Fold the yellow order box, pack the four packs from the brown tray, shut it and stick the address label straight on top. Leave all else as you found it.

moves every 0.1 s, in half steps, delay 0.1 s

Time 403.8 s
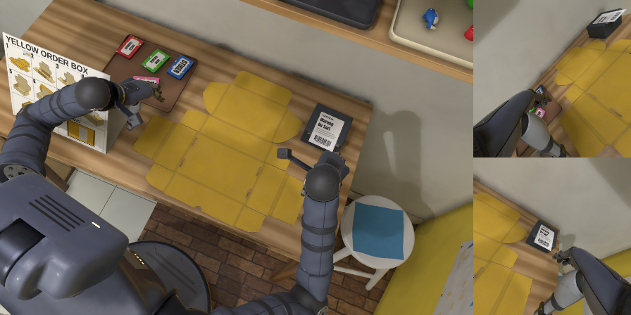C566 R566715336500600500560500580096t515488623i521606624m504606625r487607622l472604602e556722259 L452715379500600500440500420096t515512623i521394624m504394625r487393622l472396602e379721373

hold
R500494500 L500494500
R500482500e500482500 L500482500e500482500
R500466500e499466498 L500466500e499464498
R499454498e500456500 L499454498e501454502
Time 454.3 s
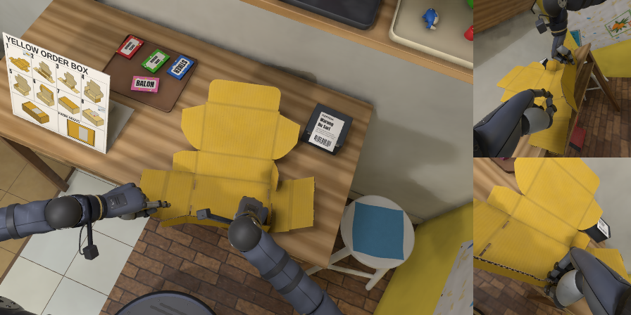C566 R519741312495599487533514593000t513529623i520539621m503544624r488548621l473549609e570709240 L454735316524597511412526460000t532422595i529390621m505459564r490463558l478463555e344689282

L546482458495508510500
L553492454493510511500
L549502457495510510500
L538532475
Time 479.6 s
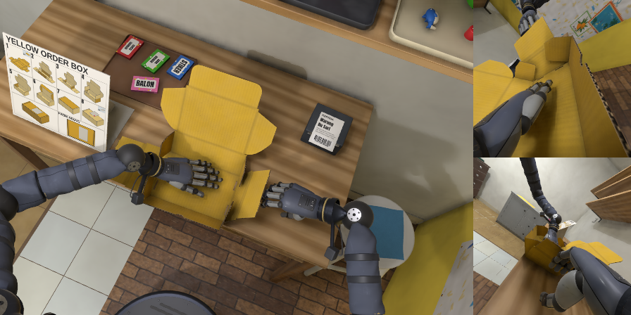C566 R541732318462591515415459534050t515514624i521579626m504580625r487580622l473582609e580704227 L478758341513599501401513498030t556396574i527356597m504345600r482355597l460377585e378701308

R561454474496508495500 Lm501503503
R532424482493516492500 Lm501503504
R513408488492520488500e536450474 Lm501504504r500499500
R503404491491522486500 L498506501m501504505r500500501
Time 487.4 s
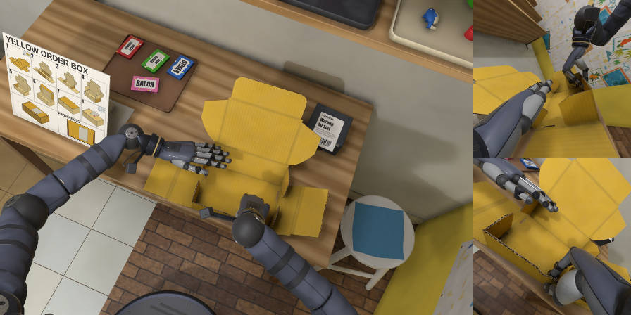C566 R520743313496599486529514595000t516533623i521544624m507545623r488545620l473549609e574702242 L489745344551579466415552494029t556396574i527356597m505347602r482353595l460376584e391711306

L505518482510500499500r500501501
L502516480508500499500r500501501l500502503
Ri497480488r501498499 L500516481509500501500l500503504
L498518482507500502500l500503504
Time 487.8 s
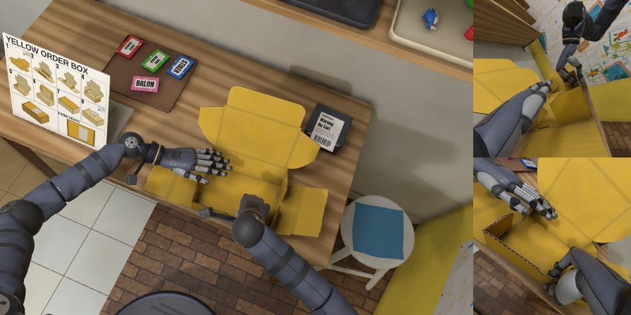C566 R520743313496599486529514595000t516533623i521544624m507545623r488545620l473549609e574702242 L490747341553581474416554498029t556396574i527356597m505347602r483354597l460375582e388713303

L498520482504502501500l500505505
Rt503532486m498493496 L498524486504500501500
L498526488503500501500l499505505
L500528494
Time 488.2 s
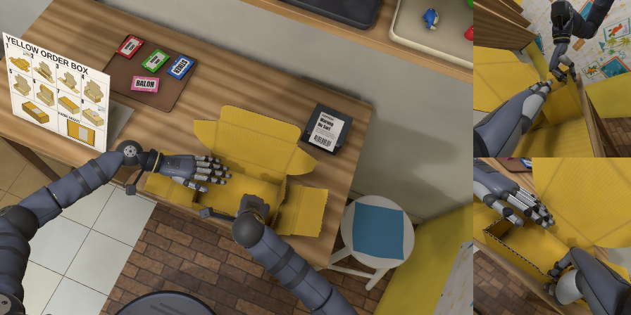C566 R520743313496599486529514595000t516533623i521545624m507545623r488545621l473549609e574702242 L490749337553582480417555503029t556396574i527356597m505347602r483355598l461376584e385715300

L502532499l498503503
L502532499t501501501
Ll498505506
Lt502502503
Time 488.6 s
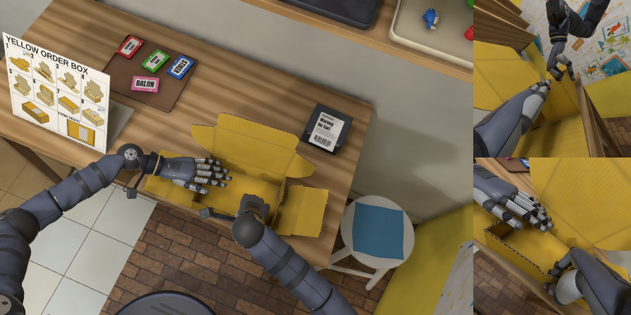C566 R521743314496599487529514595000t516533623i521545624m506546623r488546621l473549609e574702242 L490750337554582481417556504028t553394572i527356597m505347602r483355598l461375582e386716299

Lt502502503l497506508
Lt503503503l497507508
Rt503531486m499492495 Lt503503503
Lt503503503l497507508
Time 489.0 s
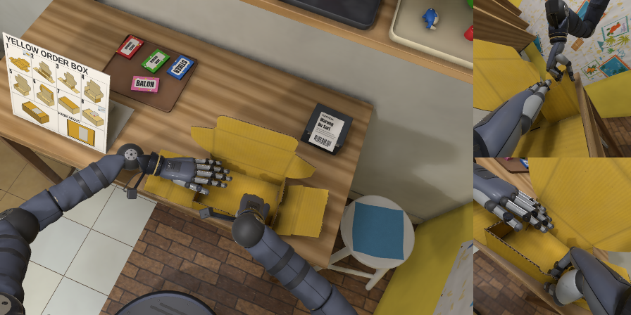C566 R521743314496599487529514595000t516533623i521545624m506546623r488546621l473549609e574702242 L490750337555582482417556504028t553395573i527356597m505347602r483355598l461374581e386716299

Lt505504503l496508508
Lt505504503
L496530501t506504503l496509509
L495532504t504503503
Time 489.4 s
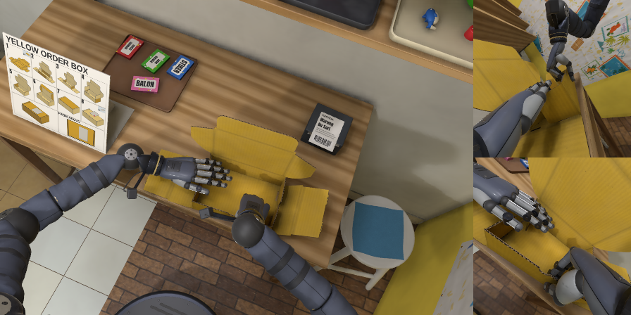C566 R520743314496599487529514595000t516533623i521545624m505546623r488546621l473549609e574702242 L490750337555582482417556504029t553396574i527356597m505347602r483355598l461377584e386716299

L494532506t505503502
Rt502523492i498484492m500494496r500498499 L491532505
R499510503t500508498i499494498m500498499r500499500 Ll495508508
R499508503t500499500i501500500m499500500r500501500
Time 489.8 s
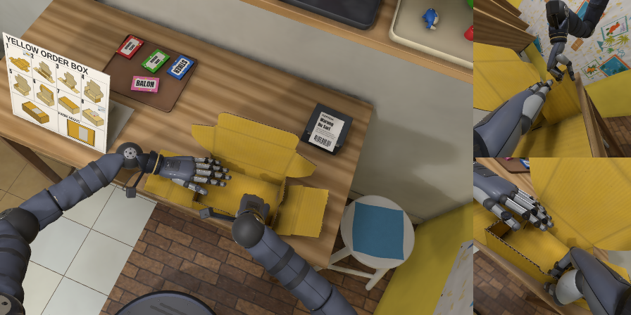C566 R520743314496599487529514595000t516533623i521546624m506546623r488546621l473549609e574702242 L490750337555582482417556505030t557397575i527356597m505347602r483355598l461377584e386716299

R501506502t500498500i500502500m500501500r500502500l500502500
R500502500t500501500i500499500m500499500r500500499l500501500
R500498500t500500499i500503501m500501500r500501500l500502500 Ll496510509
R500488500502498499500t500495500i500508500m500509501r500507500l500507500 Lt501502501
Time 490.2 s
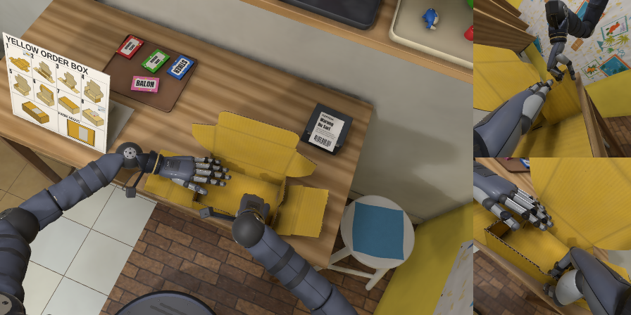C566 R521742313496599486529514595001t516531623i521547625m505547624r488547621l473550609e574702242 L490750338555582482418556505030t557397575i527356597m505347602r483355598l460376584e386716299

R501452497510492499500t500485500i501523499m500519500r499527502l500518501e518478496 Lt501501501l496510509
R503418497518482496500t499482501i500532497m500530500r500529501l499525501e531462492 Ll496509509
R513418502520468498500t499489501i500522500m499520501r500519500l499517501 Lt501501502
R524436509517454501500t499498501i499509501r500507499l501510499 Lt501501502
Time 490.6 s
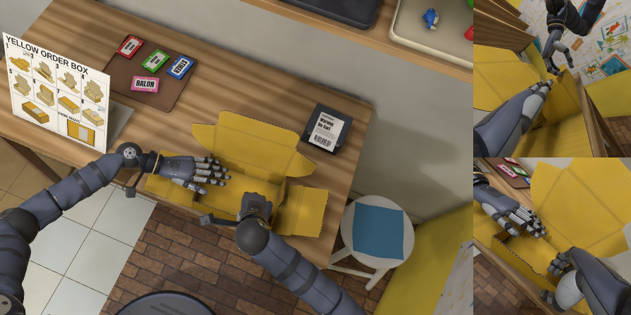C566 R521730313499600496519504598041t515516624i522573623m505572624r487573622l472571610e578698241 L490750338555582483418556505030t556396574i527356597m505347602r483355598l460377585e386716299

R533458511513446502500l501505499 Lt501502501
R535474512511446503500r500501500 Lt503502502
R533484513509446503500 L496534501t503502502
R531486513508444504500 Lt502501501
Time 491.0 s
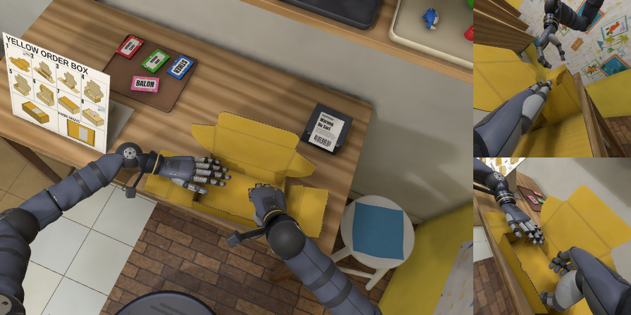C566 R528721314498600506479494598044t515517624i521577625m504576625r487576622l473578609e587690231 L490750338555582483418557505029t555396575i527356597m505347602r483355598l460377585e386716299

R537486509508444506500 Lt502502502
R548486506513448508500m500501500l500501500
R570482497519458513500 Lt503502501l496510509
R590482486525468519500
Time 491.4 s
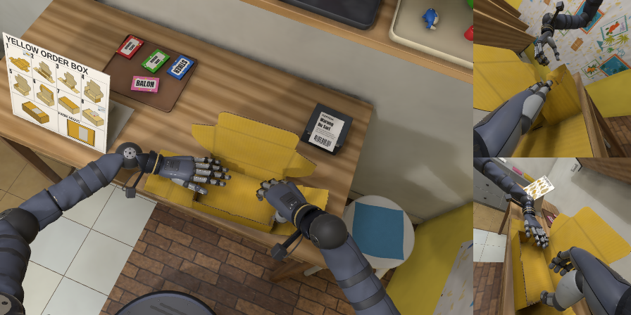C566 R536716315490599513443484580044t515517624i521577625m504576625r487577622l473579609e592684223 L490750338555582483418557506030t555396575i527356597m505347602r483355598l460377585e386716299

R601484483529480524500
R607488479527490527500 Lt503501500
R607492474527494527500
R605498473527496527500r500501500
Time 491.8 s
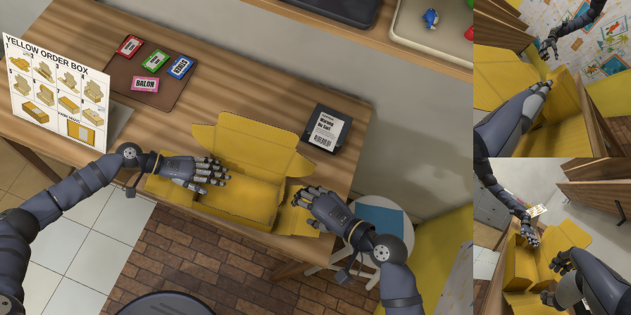C566 R558712310470590531438457566045t515517624i521577625m504577625r487577622l473579609e595683205 L490750338555582483418557505030t556396574i527356597m505347602r483355598l460378585e386716299

R598524471527500527500 Lt501501501
R588556472529502526500 Lt501501501
R578582473527504525500e461584489 Ll496509508
R564596476522506524500e445604507
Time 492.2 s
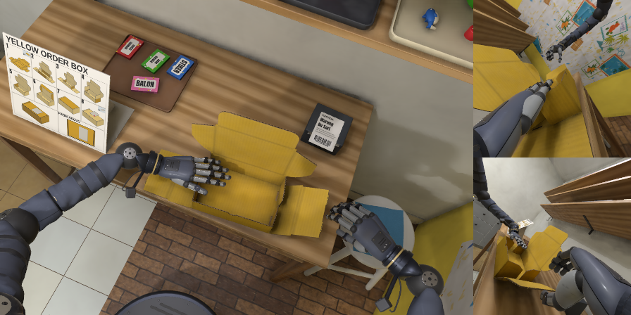C566 R578717303454573551450432553045t515517624i521577625m504577625r487577622l473579609e592690195 L490750338555582483418557506029t557396574i527356597m505347602r483355598l460378585e386716299

R528604489516506518500e438604524
R492600507510502512500e441586531 Lt501501502
R463572522
R450540528499500503500
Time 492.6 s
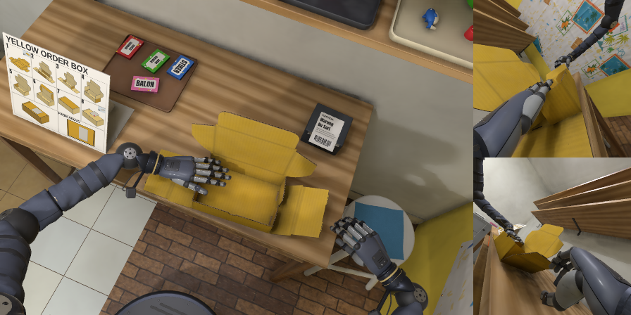C566 R582737302448560561461420546045t515517624i521577625m504577625r487577622l473579609e580710199 L490750338555582483418557505029t557396574i527356597m505347602r483355598l460378585e386716299

R466518519 Lt500501502
Lt501502501
hold
Lt502502501
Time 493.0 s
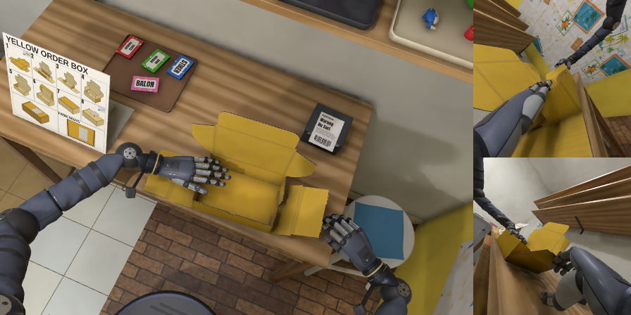C566 R576739304448560561461420546045t515517624i521577625m504577625r487577622l473579609e576714201 L490750338555582483418557505029t554396574i527356597m505347602r483355598l460378585e386716299

R500504506 Lt504502501
Lt503502502
R492500509500498500500t500498500i500502500m500502500r500502500l500502500 Lt505503501
R480496515500496500500 Lt504502501l496509509
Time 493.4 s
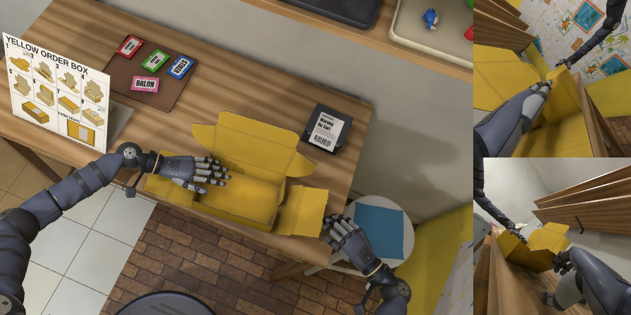C566 R576740305448560561461420546045t515517624i521577625m504577625r487577622l473579609e576715201 L490750338555582483418557505029t555396574i527356597m505347602r483355598l460378585e386716299

R471490520500490500500t500492500i500508500m500507500r500507500l500505500 Lt505502501
R468480518501486502500 Lt506503501
R470474518501484502500t500493500i500507500m500507500r500507500l500507500 Lt501501502
R468474518500482500500 Lt499501502
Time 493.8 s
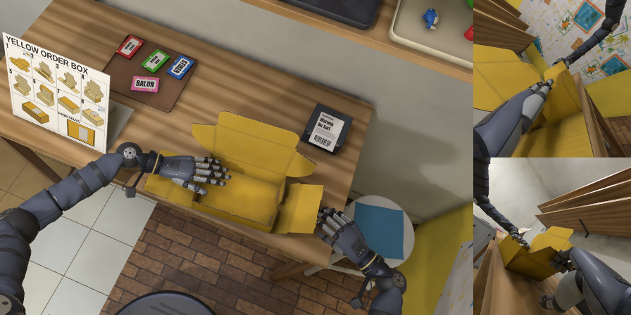C566 R570736307443559557458420542059t515510624i521584625m504583625r487584622l473585609e576715204 L490750338555582483418557505030t558397574i527356597m505347602r483355598l460377585e386716299

R467476521497482499500t500496500i500503500m500504500r500504500l500502500 Lt500501502
R467476523497484499500l500502499e509486529 Lt500501502
R475482520497488499500m500503500 Lt500501502
R489492512
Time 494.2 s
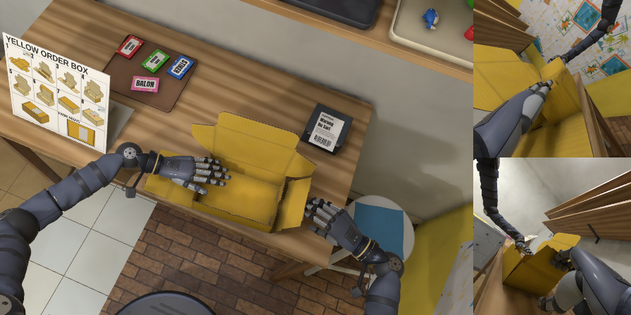C566 R562730311437560548452420537066t514506624i521587625m504587625r487588622l473589609e577713210 L490750338555582483418557505030t556396575i527356597m505347602r483355598l460377585e386716299

Rm500501500l500499501 Lt501501501
hold
Rl500499501
Rl500501500 Ll496511510
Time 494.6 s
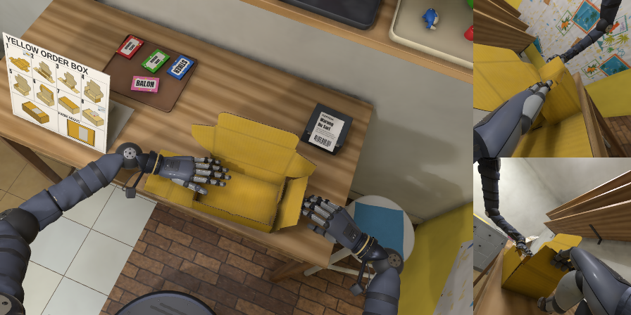C566 R561729311436561547451421536067t514505624i521588625m504589625r487589622l473589609e578712211 L490750338555582483418557506030t555396575i527356597m505347602r483355598l460377585e386716299

hold
R502506508 Lt502501500
hold
R501504508
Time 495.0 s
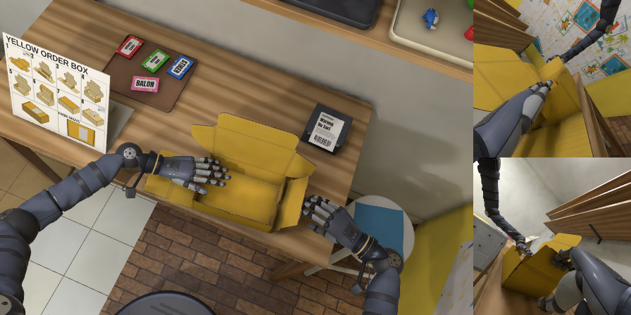C566 R562729312436561548451421536068t514505624i521588625m504589625r487589622l473591609e578712211 L490750338555582483418557506029t555396575i527356597m505347602r483355598l460378586e386716299

hold
hold
R485498513500492500500 Ll496509509
R467494521500486500500
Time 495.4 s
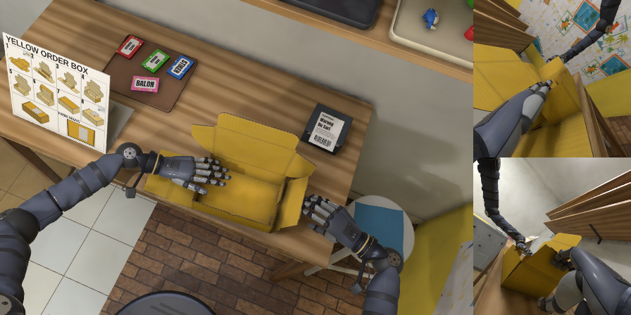C566 R561729312436561547451421536068t514505624i521588625m504589625r487589622l473591609e578712212 L490750338555582483418557506029t556396574i527356597m505347602r483355598l460378586e386716299

R462494525498486501500
R463494522498486501500m500499500 Ll497509509
R464496524500486500500 Ll497510509
R464500526499488498500t501501500i500500501r500499500l500499500
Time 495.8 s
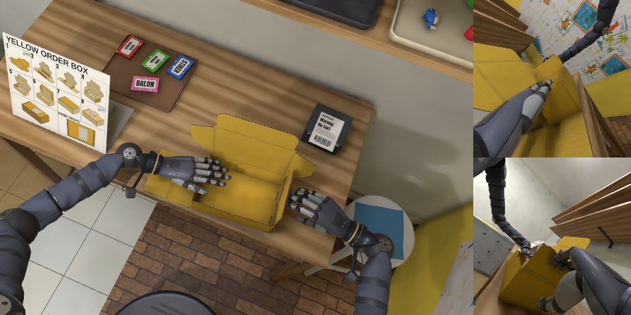C566 R553727316431560539448420530067t514505624i521587625m504588625r487589622l473591609e576712219 L490750338555582483418557506029t556396574i527356597m505347602r483355598l460376584e386716299

R462506525497488499500 Lt501501502
R465508522497488499500i500502500 Ll496510509
R478508515
R492504509499498498500i501503500 L496532501t502502501
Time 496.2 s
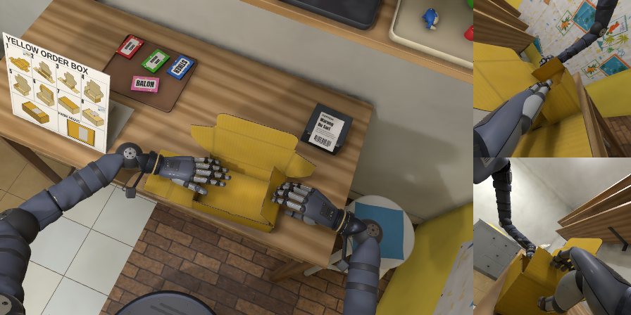C566 R545728319428561533444421526066t515506624i521586626m504588625r487588622l473589609e573713226 L490750338555582483418557506029t556396574i527356597m505347602r483355598l460378586e386716299

Ri501502500 Lt501502501
hold
Lt503502502l497509509
Lt506503501
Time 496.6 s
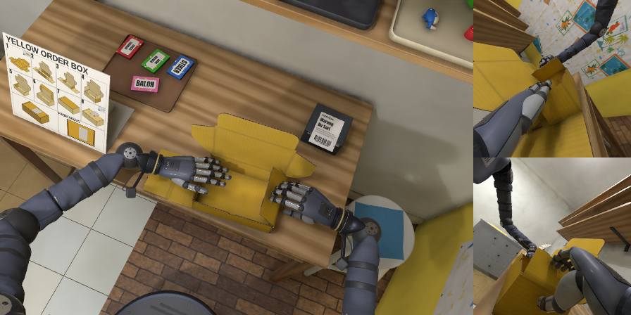C566 R545728319428562533444421525066t515506624i521588625m504588625r487588622l473590609e573713227 L490750338555582483418556505029t554396574i527356597m505347602r483355598l460378586e386716299

R498506507497500497500t500504500i500496500m500495500r500496500l500496500 Ll497509509
R487510519492496482500t500506500i500497500m500498500 Lt501501502
R477514528485490467500t500517499i499491500m500496500r500495500l499496500e516468531 Lt501501502l497509509
R479514526484490461500t501529495i499484499m500493499l499498500 Lt498500502
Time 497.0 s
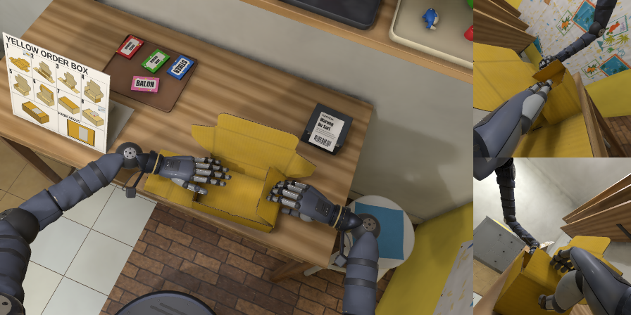C566 R543729321434569528436428527059t515510624i521586625m504585625r487584622l473586609e574712228 L490750338555582483418557505030t556397574i527356597m505347602r483355598l460377585e386716299

R486514515485492459500t502529494i499483498m500490499r500496500l500497500 Lt501501501l497509508
R488512510485492459500t501517497i500490499m500494499r500495500l500495500 Ll497508508
R486512509485492461500t500508499m500495500r500491500l500491500 L495532497l497509508
R484512509486494462500t499499501i500500501m500499501 L493532498l497509509
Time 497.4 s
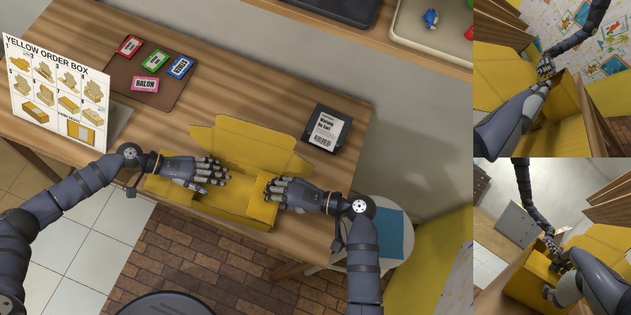C566 R542732322457589515416455529033t517526623i520573625m504576624r487579622l473581609e578704234 L490750338555582483418556505029t555396574i527356597m505347602r483355598l460377585e386716299

R485514507488496462500t499498501i500502501m500500501
R489520506488498462500t499498501r500499500l500499500
R494522506486498462500t499497500i501498500m500496500r500498500l500498500 Ll498509509
R498522507486498462500t500506499i500496499m500498500r500496500l500496500
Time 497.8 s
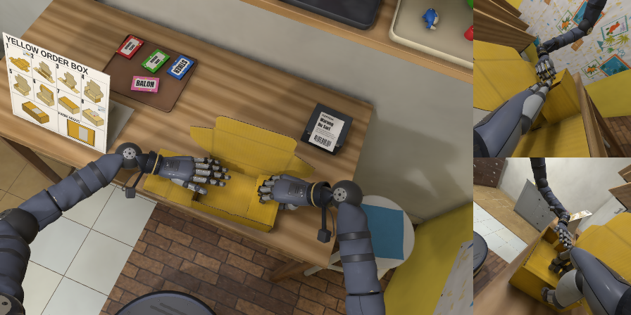C566 R540735322484599505406484530037t516522624i520574625m504575625r487573622l472575609e579698239 L489750337555582483418557505029t555396574i527356597m505347602r483355598l460377585e386716299

R502522506489500464500
R508522504489500466500i500498500e500476521 Ll497508508
R511520503491500471500i500498500m500499500r500498500l500498500
R513516502495500485500t500503500i500498500r500498500
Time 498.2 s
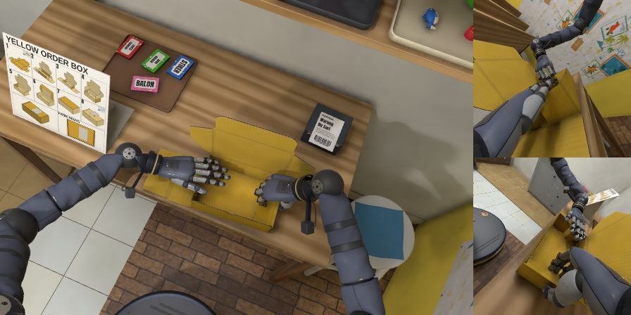C566 R542738322511599496405512530029t516527623i521570625m504573625r487569622l472571609e579693244 L489750338555582483418557505029t555396574i527356597m505347602r483355598l461377585e385716299

R513514500499500498500i500497500m500498500r500498500l500498500 Ll497508507
R515516500502500512500t500502500
R511514501504500520500t500502500i500497500m500498500l500498500 Ll497509508
R511514501504500513500 Lt503502501
